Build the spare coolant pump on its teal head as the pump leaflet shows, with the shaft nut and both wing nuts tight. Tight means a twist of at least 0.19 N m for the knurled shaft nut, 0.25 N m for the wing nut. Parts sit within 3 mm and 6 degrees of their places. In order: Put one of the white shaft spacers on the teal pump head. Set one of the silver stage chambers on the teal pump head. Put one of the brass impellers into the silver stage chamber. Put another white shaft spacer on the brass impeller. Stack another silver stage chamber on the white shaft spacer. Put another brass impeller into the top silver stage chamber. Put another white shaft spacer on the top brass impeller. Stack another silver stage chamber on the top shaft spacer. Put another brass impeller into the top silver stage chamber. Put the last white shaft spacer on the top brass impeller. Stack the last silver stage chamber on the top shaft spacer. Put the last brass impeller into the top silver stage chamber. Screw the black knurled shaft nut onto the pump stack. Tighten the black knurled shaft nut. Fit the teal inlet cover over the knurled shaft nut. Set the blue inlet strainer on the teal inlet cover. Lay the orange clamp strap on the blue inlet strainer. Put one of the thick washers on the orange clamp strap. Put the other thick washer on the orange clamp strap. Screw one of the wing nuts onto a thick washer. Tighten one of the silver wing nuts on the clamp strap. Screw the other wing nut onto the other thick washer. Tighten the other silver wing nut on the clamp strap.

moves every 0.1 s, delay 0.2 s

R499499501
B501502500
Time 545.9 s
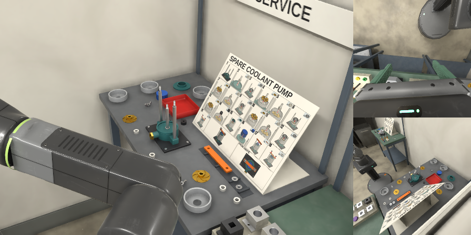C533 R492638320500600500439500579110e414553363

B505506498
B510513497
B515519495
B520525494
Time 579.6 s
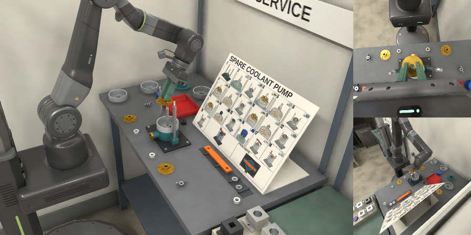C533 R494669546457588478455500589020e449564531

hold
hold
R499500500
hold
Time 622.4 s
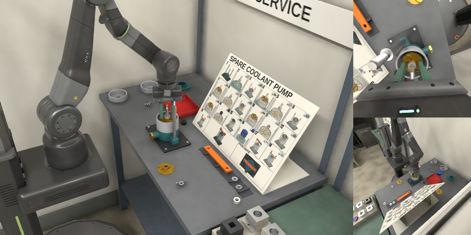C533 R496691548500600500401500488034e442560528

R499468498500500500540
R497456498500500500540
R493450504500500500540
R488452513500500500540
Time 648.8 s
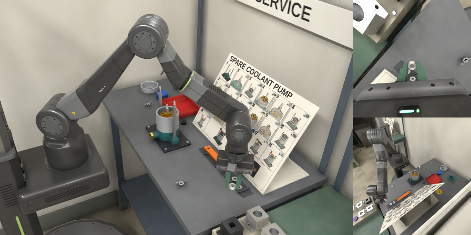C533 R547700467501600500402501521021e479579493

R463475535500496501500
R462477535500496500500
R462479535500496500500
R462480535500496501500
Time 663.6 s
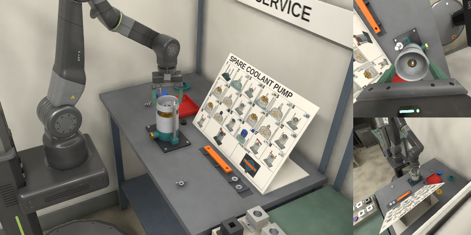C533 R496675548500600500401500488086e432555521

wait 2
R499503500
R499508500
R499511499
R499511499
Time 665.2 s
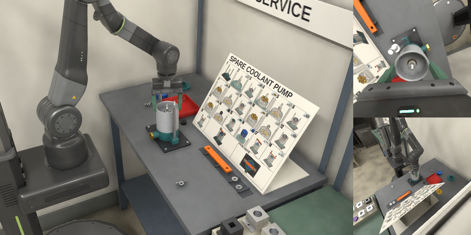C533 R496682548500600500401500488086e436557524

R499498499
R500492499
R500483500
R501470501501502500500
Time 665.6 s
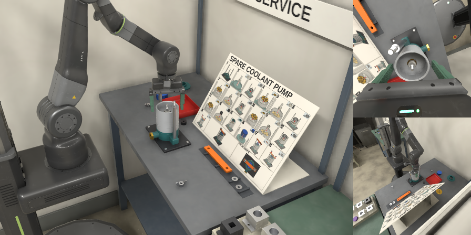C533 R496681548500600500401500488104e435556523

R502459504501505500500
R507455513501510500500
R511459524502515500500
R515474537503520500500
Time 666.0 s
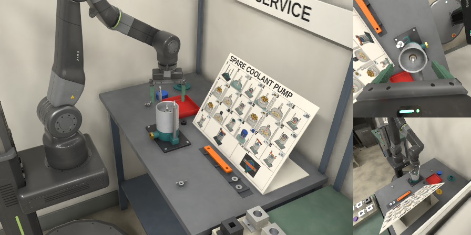C533 R497667549500600501400500494104e428554518

R516490546503523500500
R514505551503524500500
R511515552503524499500
R508520551503524498500
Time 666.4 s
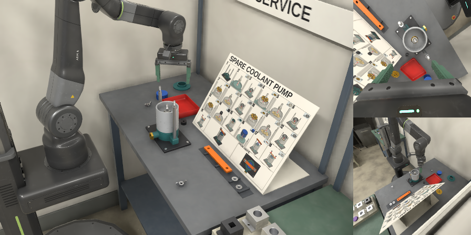C533 R504658566501600504403500525104e433556525

R507523549504524498500
R509525547504524498500
R511528544503524498500
R515530542503524497500
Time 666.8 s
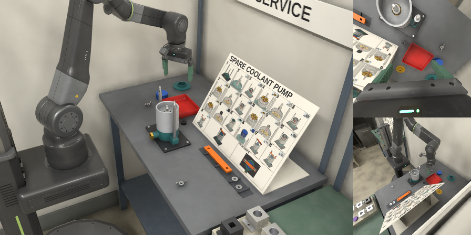C533 R508667588505600507418500558104e440563539

R519532539503524497500
R525534531503524497500
R532536522502524496500
R538534511502524496500
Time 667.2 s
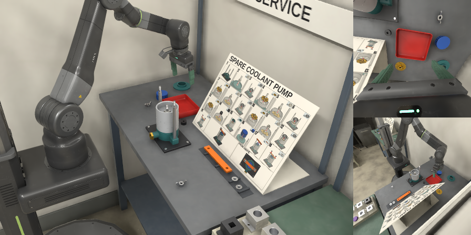C533 R515680606511599507445500583104e449574554

R543531502502523496500
R546527493502519497500
R544524486501515498500
R536519484500509498500
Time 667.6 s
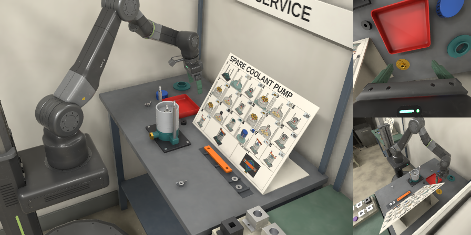C533 R532695611518598504477500597104e461588562

R526513486500504498500
R515508491
R506506495
R501504499
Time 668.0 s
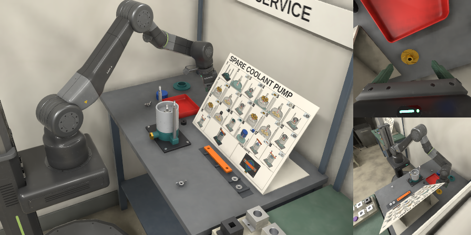C533 R547702605521598502488500599104e469595562

hold
hold
hold
hold
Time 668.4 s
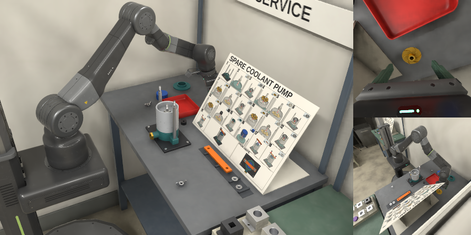C533 R547704605521598502488500599104e470595563

hold
hold
R500499498
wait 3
R499506499500500500460
R499513499500500500460
R499516499500500500460
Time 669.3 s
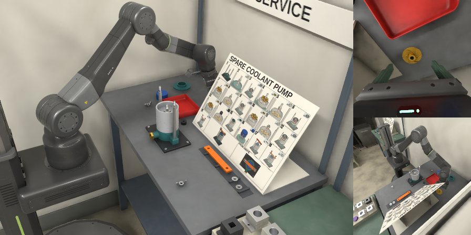C533 R547704604521598502488500599104e470596563

R500515498
R500511498
R500506499
hold
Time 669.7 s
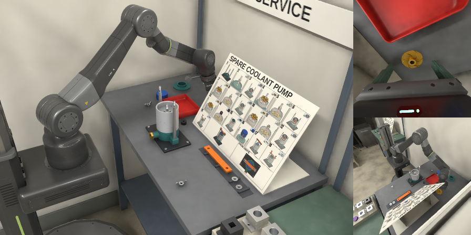C533 R548711604521598502488501599104e472599564

R499500499501500500460
R499500499501500500476
hold
R500499499
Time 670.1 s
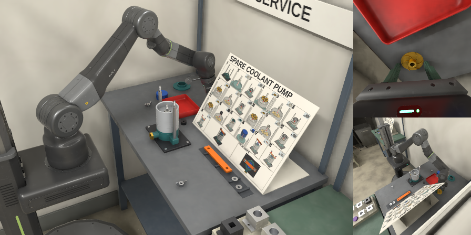C533 R547712604521598503488500599064e472599564

hold
hold
hold
R499499499500500500460
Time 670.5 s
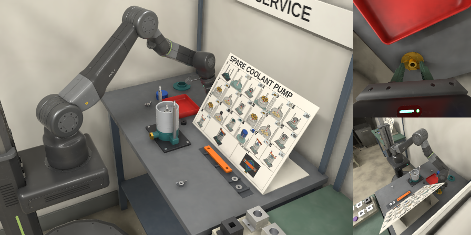C533 R548712604521598503488500599040e472599564

hold
hold
hold
R499496500
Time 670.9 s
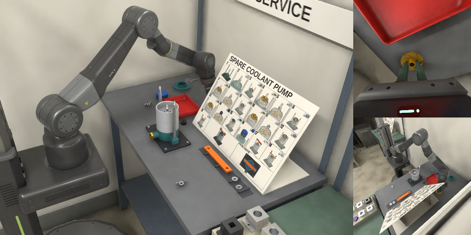C533 R547712604521598503488500599020e472599564

R498489500
R490480501
R476472504
R465468503
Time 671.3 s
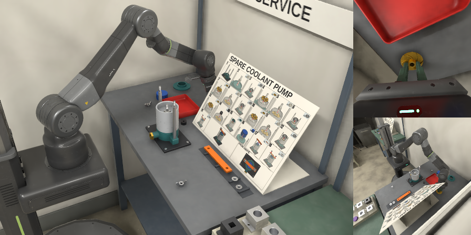C533 R546708605521598503488500599020e470596563

R460468498
R460469490
R463470481
R467471472
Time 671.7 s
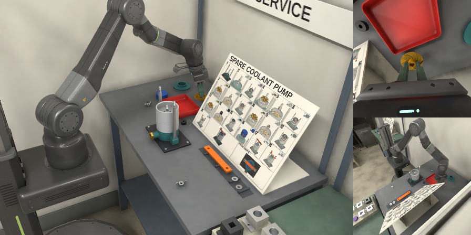C533 R530695604521598503488500599020e457582559

R472472464
R476473459
R478475456
R481477455
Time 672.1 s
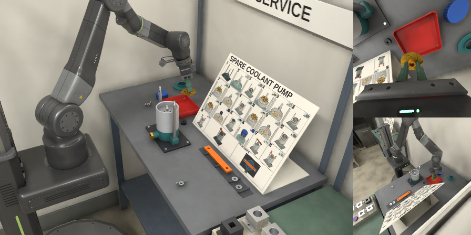C533 R517683590521598503488500599020e446568546

R484479454
R484480453
R481480452
R479482453
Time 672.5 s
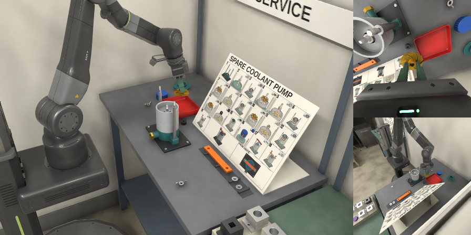C533 R509674571521598503488499599020e436559531

R477486454
R477493462
R480501473
R487506485
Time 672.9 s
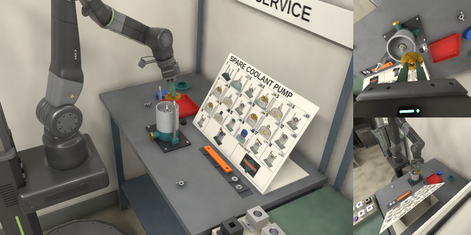C533 R500668552521598503488499599020e424553517

R495507494
R500505498
R501503499
R500501500
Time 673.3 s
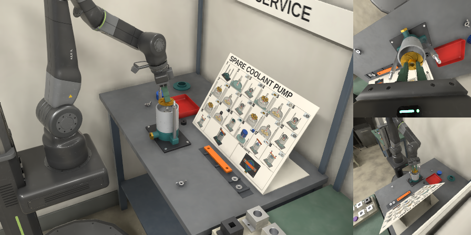C533 R496671548521598503488500599020e423552515

hold
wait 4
R500500500
hold
hold
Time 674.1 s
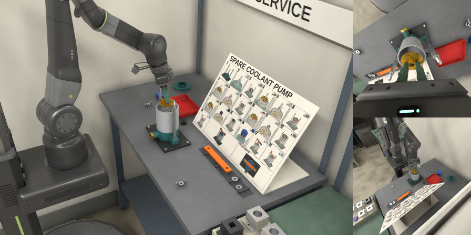C533 R497671548521598503488500599020e423552516

hold
R500504500
R500509500
R500512499
R500511499
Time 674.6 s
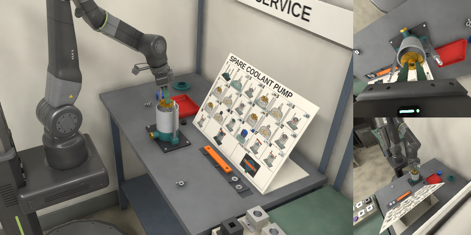C533 R497673548521598503488500599020e424553517

R500511499
R500511499
R500509499
R500507499
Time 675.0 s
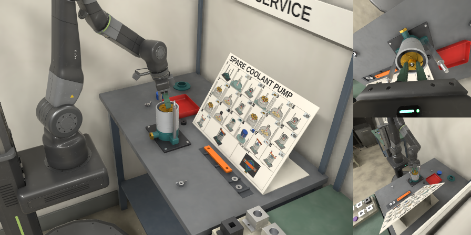C533 R497679548521598503488500599020e428554520

hold
hold
hold
R500501500500500500522
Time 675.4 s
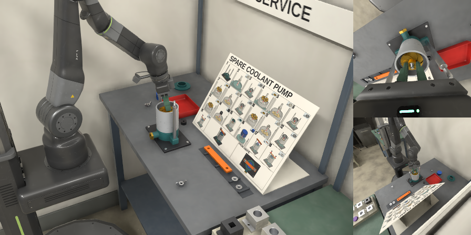C533 R497680548521598503488500599020e429554521

hold
hold
hold
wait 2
R500495499
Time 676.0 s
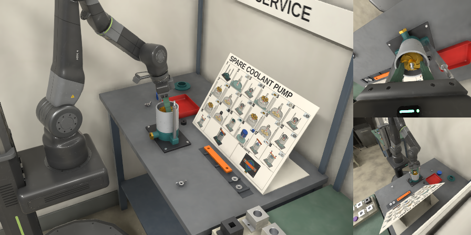C533 R497681548521598503488500599042e429554521

R500488499
R502478503500493500500
R507467509499480501500
R512469516499468502500
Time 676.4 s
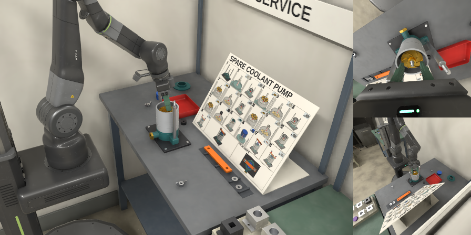C533 R497676548521598504484500599042e426553518

R515482523499460502500
R516497526499456502500
R515507526499454501500
R514515523499454501500
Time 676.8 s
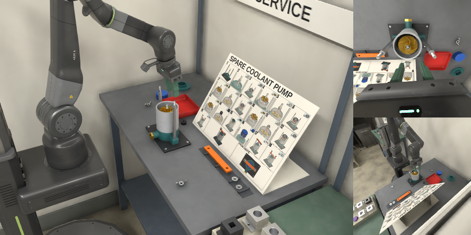C533 R504667557513598512434500575042e429554519

R512520519498454501500
R510523515498454500500
R508525513499454500500
R506526510498455500500
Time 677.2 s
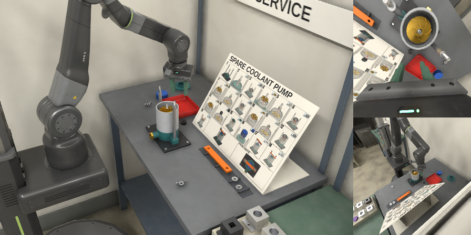C533 R509676566502599515401500516042e442560528

R505528508498455499500
R503530506499454499500
R503532505499454499500
R502532504499461499500
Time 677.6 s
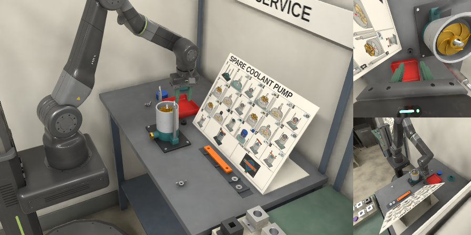C533 R512688570493599510414500449042e453567537

R501530502499472498500
R499524500500484499500
R499516499500493500500
R500508499
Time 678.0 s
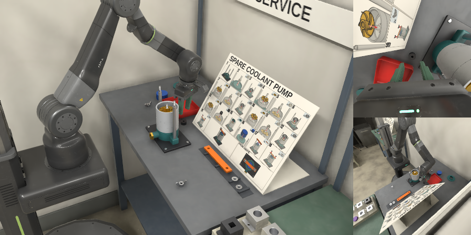C533 R512701572491599505444499417042e460574544

R500504499
hold
hold
hold
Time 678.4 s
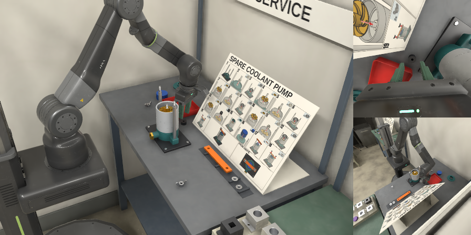C533 R513704571491599505445499416042e461576545

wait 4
R499504499
R499509499
R499514500
R499516500
R499514499
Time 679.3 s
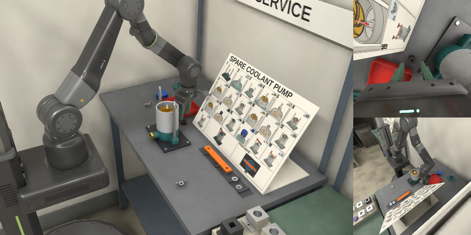C533 R513707571491599505445499416042e463578546

R500510499
R500507499
R500504499
hold
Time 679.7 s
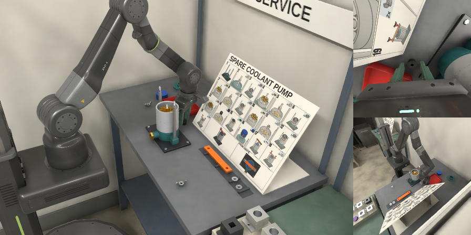C533 R513713571491599505445499416042e465581548

hold
hold
R499499500501500499460
R499500500501500499460
R499500499500500500460
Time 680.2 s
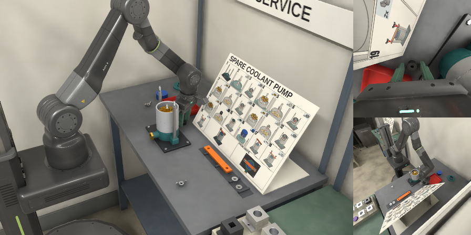C533 R513713571491599505445499416042e466581548

hold
R500499499500500500470
hold
R499495500
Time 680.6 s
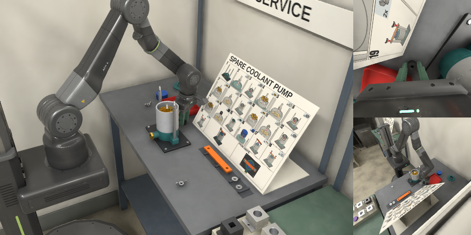C533 R513713571491599506445500416025e466581548

R499489500
R499478499
R499464499
R498454498500496500500
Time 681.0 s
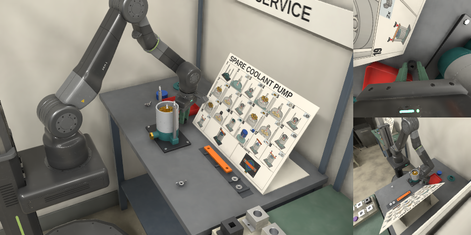C533 R513709571491599506445500416025e463578546

R497449497500488500500
R494449493500480500500
R489452486500473501500
R483457479499469501500
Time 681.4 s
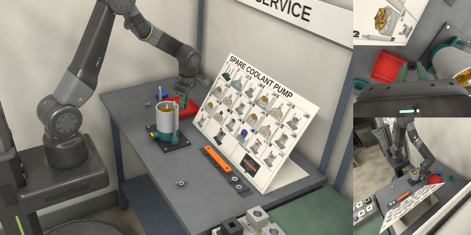C533 R511688570491599504460500408025e453568538

R479462473499467500500
R476468467500468500500
R474477462500470500500
R477490467500476500500
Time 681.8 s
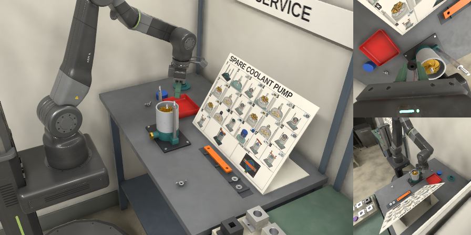C533 R503671559490599499507500400025e440559527

R485504477499486501500
R492510487499495501500
R497509495500499500500
R498506499
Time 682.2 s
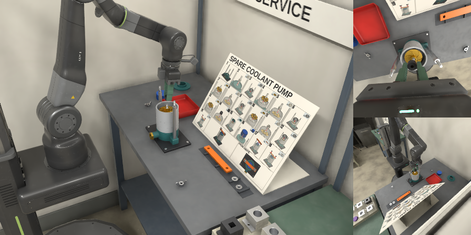C533 R496671548490599496530500405025e434556522

R499503500
hold
hold
hold
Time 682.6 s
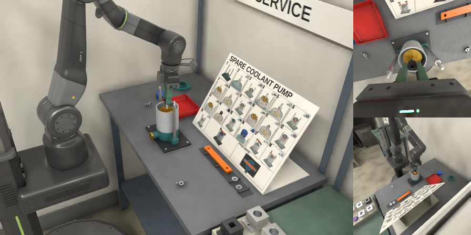C533 R496673548490599497530500405025e435556522

R499503499
R499507498
R499508498
R500508499
R500507500
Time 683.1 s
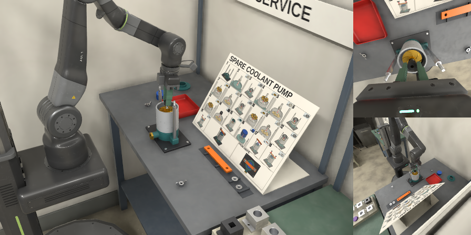C533 R495675548490599497530500405025e436557523

R499505500
R499502499
hold
hold
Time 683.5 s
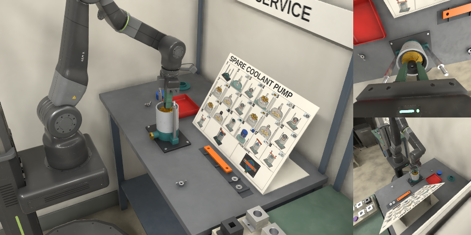C533 R495677548490599497530500405025e437557524

R500501499500513500500
R500501499500528500500
R500501499500540500500
R500501498500549500500
R500501498500553500500
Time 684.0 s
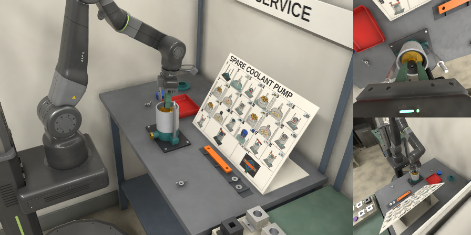C533 R495677548489599500503500400025e437557523

R500501498500553500500
R500501498499553500500
R500501498499553500500
R500501498500553500500
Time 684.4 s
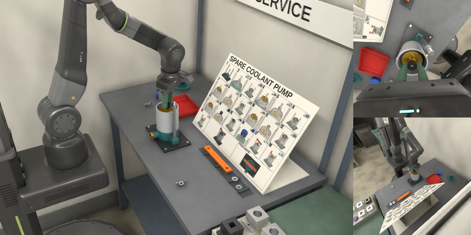C533 R495677548492599508432500426025e435556520

R500501498500553500500
R500501498500553500500
R500501497500553501500
R500501497500553501500
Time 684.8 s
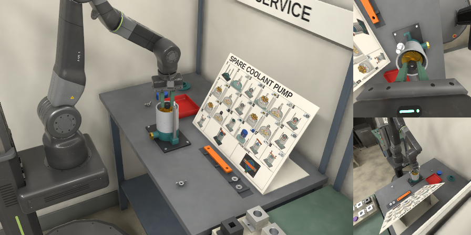C533 R496677548500599511400501496025e432555519

R500501497499553500500
R499501497499553500500
R499501497500553501500
R499501497500553501500
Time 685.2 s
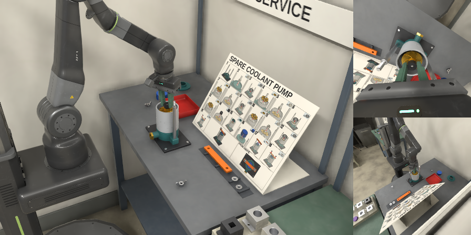C533 R496677548508599508427500568025e430554519

R499501497500553500500
R499501498500554500500
R499501498500554501500
R499501498500553501500
